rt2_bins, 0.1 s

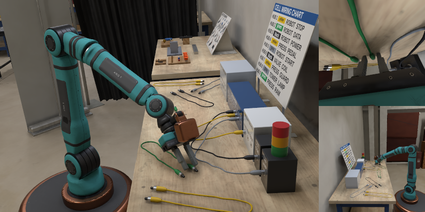R 613 -404 17, 45 -55 -70, 77 64 -1, 28. Base. Camera 674 -1350 608, -14 92 -37, 99 12 -8

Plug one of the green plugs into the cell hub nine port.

0 128 128 128 128 128 128 255 128 128 128
